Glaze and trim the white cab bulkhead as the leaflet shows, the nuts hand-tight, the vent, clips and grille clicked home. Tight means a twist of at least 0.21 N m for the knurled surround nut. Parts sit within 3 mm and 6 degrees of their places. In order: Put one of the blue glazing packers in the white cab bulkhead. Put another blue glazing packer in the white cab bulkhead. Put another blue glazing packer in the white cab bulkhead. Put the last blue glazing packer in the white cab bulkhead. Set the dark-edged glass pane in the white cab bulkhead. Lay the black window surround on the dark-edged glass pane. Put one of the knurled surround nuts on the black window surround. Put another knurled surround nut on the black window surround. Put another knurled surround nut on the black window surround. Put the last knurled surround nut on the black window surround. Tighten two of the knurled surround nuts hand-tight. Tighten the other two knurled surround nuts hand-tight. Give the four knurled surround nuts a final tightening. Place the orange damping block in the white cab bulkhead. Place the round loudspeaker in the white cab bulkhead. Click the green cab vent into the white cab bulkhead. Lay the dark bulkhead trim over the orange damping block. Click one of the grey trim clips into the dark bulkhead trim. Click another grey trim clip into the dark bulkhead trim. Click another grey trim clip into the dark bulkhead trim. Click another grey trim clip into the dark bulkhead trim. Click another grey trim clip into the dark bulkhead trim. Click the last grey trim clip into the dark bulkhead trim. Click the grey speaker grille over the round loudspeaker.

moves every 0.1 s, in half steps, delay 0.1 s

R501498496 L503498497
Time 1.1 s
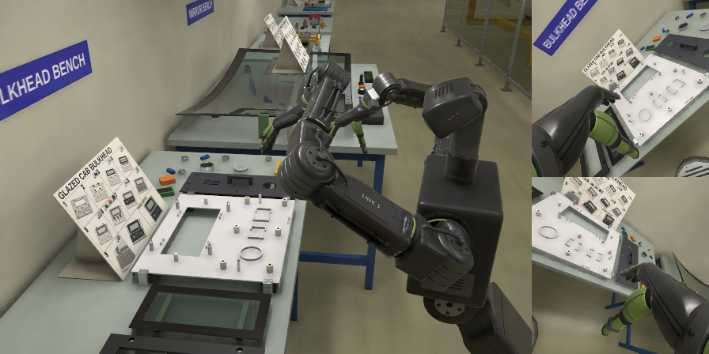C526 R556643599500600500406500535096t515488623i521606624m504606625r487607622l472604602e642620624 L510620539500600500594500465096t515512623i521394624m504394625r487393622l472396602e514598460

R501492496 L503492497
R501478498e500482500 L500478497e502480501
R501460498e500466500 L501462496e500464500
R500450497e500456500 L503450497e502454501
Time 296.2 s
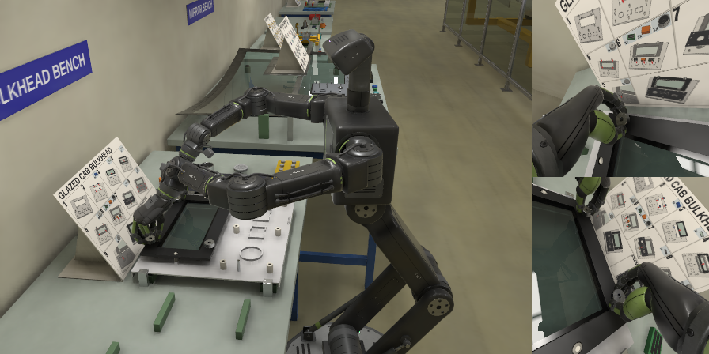C526 R420691611499600499417499444019t520529624i522563625m506563624r490542556l478542551e488631684 L411690550500600500589500546019t508470623i524437625m506436625r490457556l478458551e485634503

Lt502477492i498510497m500511496
Lt501492498i499503499m500504499
Lt500501500i500499500m500499500
R504496498500500500500t503533486i498482493 Lt499503500i500497500m500497500
Lt499504500i500495500m500495500
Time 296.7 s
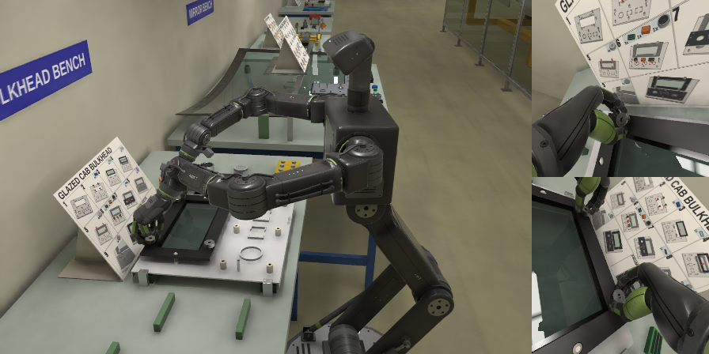C526 R420691611500600499417499444019t520529624i522563625m506563625r490542556l478542551e488631684 L411690550500600500589500546022t509473624i525436625m506434625r490457556l478458551e485634503

Lt503512500i500487500m500487500r500502504l500501502
Rt502532486 Lt505510500i499489500m500491500r500501504l501502505
Lt505506500i499494500r500502507l500501504
Lt504501500
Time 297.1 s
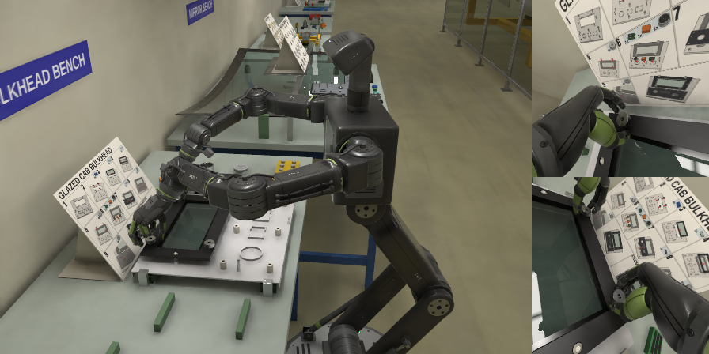C526 R420691611500600499417499444019t519529624i522563625m506564625r490542556l478542551e488631684 L411690549500600500589500545044t512483624i524424625m506423625r490459560l479460555e485634503

Lt502500501r500500503l500500502
Rt502532487 Lr500500502
Lr500500502l500500502
L503496500r500500502l500500502
Rt501532487i499482494 L503494500
L503490500r500500501
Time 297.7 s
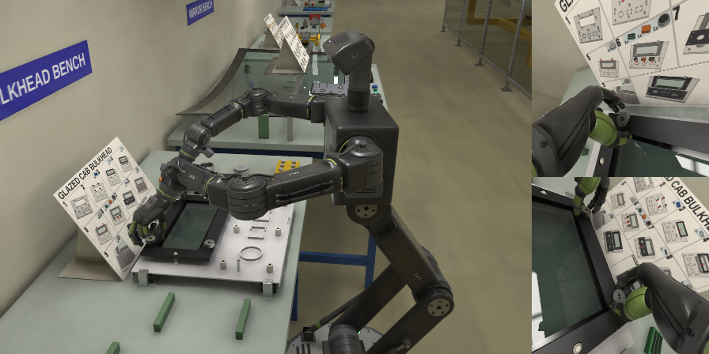C526 R420691611500600499417499444019t518529624i522563625m506564625r490542556l478542551e488631684 L411690549500600500589500545045t514483625i524424625m506423625r490460565l478460558e485634503

L503484500l501501501
Rt500532487 L503476500
L511466502
L526462507500504500500
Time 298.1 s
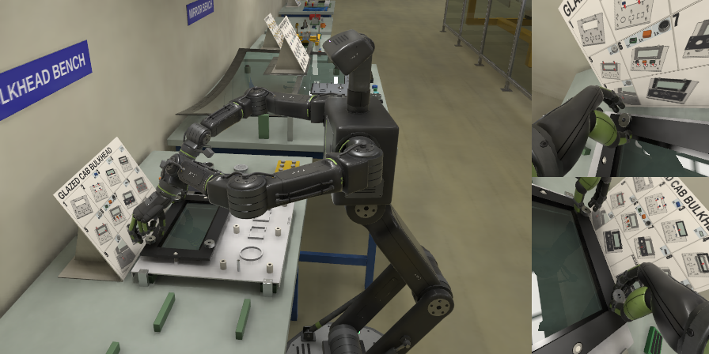C526 R420691611500600499417499444019t518529624i524563625m506563625r490542556l478542551e488631684 L411688550500600500589500545045t514483625i524424625m506423625r490460566l479461560e485633503

L552476516500516500500e511484475
L575492523500526500500e518490463
Rt499532487m500485493 L590500530500530500500e520498462
R503498497 L598502534500532500500e520502464
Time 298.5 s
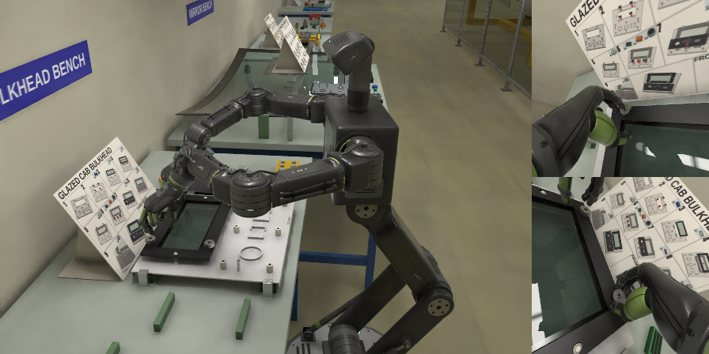C526 R420691611500600499417499444019t518529624i524563625m506564625r490542556l478542551e488631684 L421683553500600500594500535045t514483625i524424625m506423625r490460566l479461560e488629497

L598502534501532498500e518502470
L595500534501532498500e515502476
L590502540501534498500e509502487
L584504546498534499500
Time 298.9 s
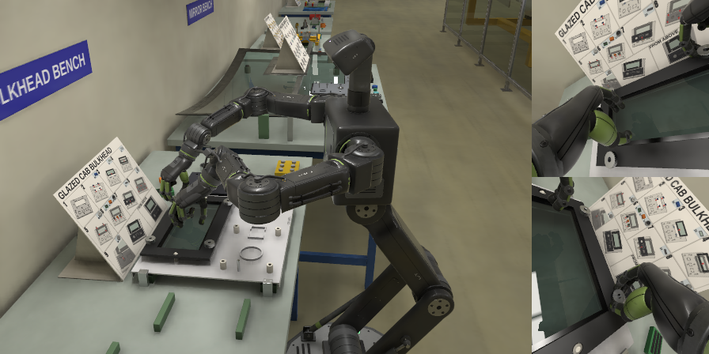C526 R420691611500600499417499444019t517528624i524562625m507564625r490542556l478542551e488631684 L442683560499600500599501512045t514483625i524424625m506423625r490460566l479461560e492629490

L572504554498532499500
L560502565501528498500
Rt498533487m499486494 L548500579501522498500
L539500589500516500500e460502571
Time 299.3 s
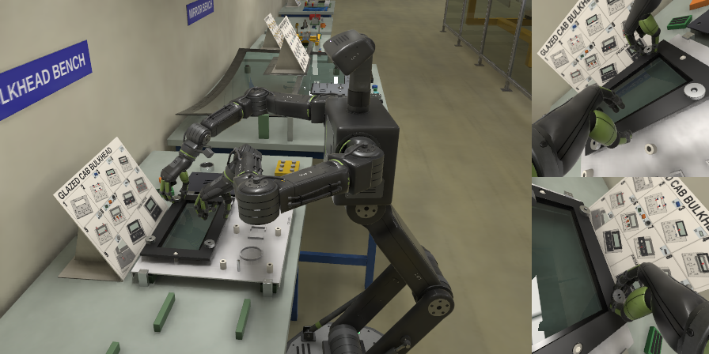C526 R420691611500600499417499444019t517528624i524562625m507564625r490542556l478542551e488631684 L457684572499600500599501488045t514483625i524424625m506423625r490460566l479461560e491630493

L524500597500514500500e458496585
Re497494497 L512502600500514500500
L507508593501514498500
L505514580501512498500
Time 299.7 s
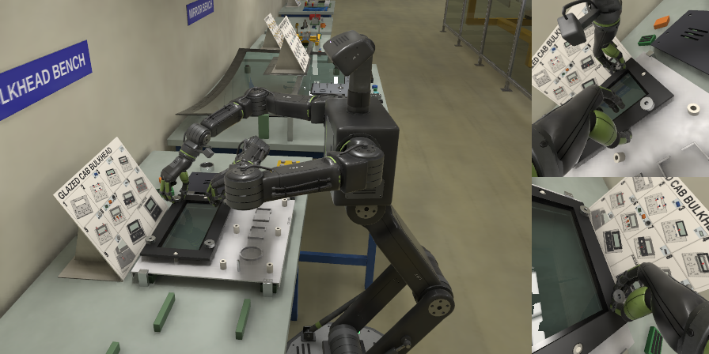C526 R420691611500600499417499444019t517529624i524562625m507564625r490542556l478542551e488630684 L463685593500600500597500477045t514483625i524424625m506423625r490460566l479461560e482630511

L502526547502506501500
L502528513
L503518497
hold
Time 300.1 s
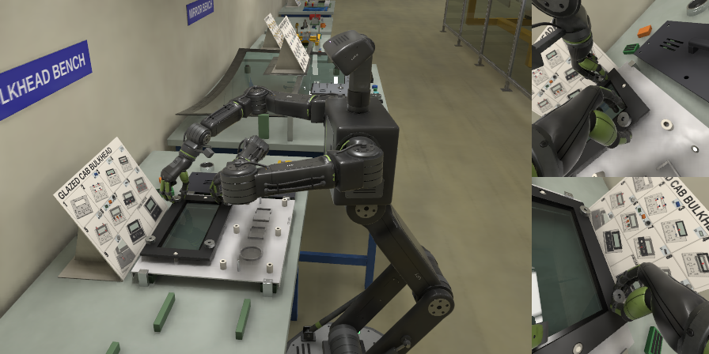C526 R420691611500600499417499444019t517529624i524562625m507564625r490542556l478542551e488630684 L463690605500600500596500471045t514483625i524424625m506423625r490460566l479461560e480634521

hold
Rt497533486
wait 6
Lt501494500i500504500m501505500
hold
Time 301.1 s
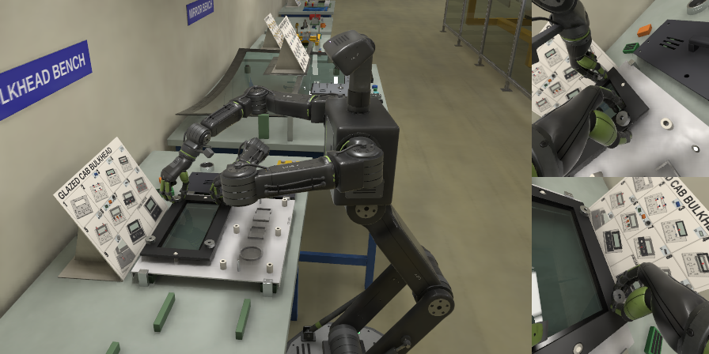C526 R420691611500600499417499444019t516529624i524562625m507564625r490542556l478542551e488630684 L463691605500600500596500471044t514483625i524424625m506424625r490460566l479461560e480635521

Li500504500m500505500
Lt500495500i500504500m500505500
Lt500495500i500504500m500505500
Lt500495500i500504500m500505500
